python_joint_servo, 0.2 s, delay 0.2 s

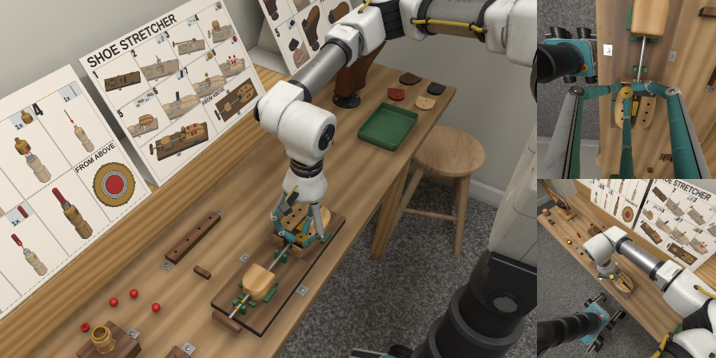R joints 76 29 -99 109 -108 80 -68, 374 -16 69, 0 0 -100, 88 -48 0, 18, tips 0 -15 199, 13 7 199, -13 9 199. Torso joints 422. Base. Camera 125 551 835, 36 -62 -69, -87 -50 0
arm.servo_j([1.323, 0.510, -1.727, 1.905, -1.884, 1.389, -1.195])
arm.gripper.move(0.018)
arm.move_thumb(0.000, -0.015, 0.199)
arm.move_index(0.013, 0.007, 0.199)
arm.move_middle(-0.013, 0.009, 0.199)
torso.move(0.422)
base.move(0.000, 0.000, 0.000)

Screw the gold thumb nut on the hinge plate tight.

arm.servo_j([1.221, 0.524, -1.606, 1.909, -1.940, 1.482, -0.171])
arm.gripper.move(0.003)
arm.move_thumb(0.000, 0.004, 0.192)
arm.move_index(-0.013, -0.004, 0.188)
arm.move_middle(0.010, -0.009, 0.187)
